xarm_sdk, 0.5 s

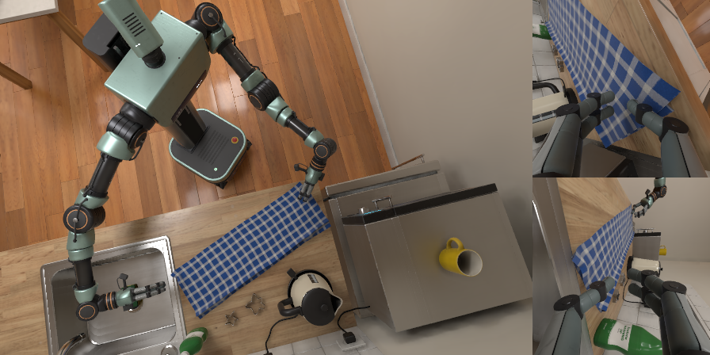R 411 -657 103, 67 68 -28, 19 21 96, 17, tips 0 -18 146, 12 17 147, -12 17 146. L 695 -75 27, 12 -73 -68, -10 67 -74, 16, tips 0 17 145, 12 -17 147, -12 -17 146. Camera 627 -266 1225, -9 14 -99, 85 52 0
right.set_servo_cartesian([410.8, -657.4, 103.2, 106.5, 1.0, 135.7])
right.set_gripper_position(116)
right.move_thumb(0.0, -17.6, 145.7)
right.move_index(11.5, 16.6, 147.0)
right.move_middle(-11.5, 16.9, 146.2)
left.set_servo_cartesian([694.7, -75.1, 26.9, -132.7, 0.3, -171.2])
left.set_gripper_position(110)
left.move_thumb(0.0, 16.5, 145.1)
left.move_index(11.5, -16.7, 146.6)
left.move_middle(-11.5, -17.2, 146.2)

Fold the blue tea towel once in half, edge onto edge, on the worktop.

right.set_servo_cartesian([410.7, -657.3, 103.3, 106.5, 1.0, 135.7])
right.move_thumb(0.0, -17.5, 145.8)
right.move_index(11.5, 16.5, 147.0)
right.move_middle(-11.5, 16.8, 146.3)
left.set_servo_cartesian([696.7, -74.4, 27.4, -132.7, 0.3, -171.1])
left.set_gripper_position(126)
left.move_thumb(0.0, 18.5, 145.1)
left.move_index(11.5, -17.5, 146.2)
left.move_middle(-11.5, -16.9, 146.2)
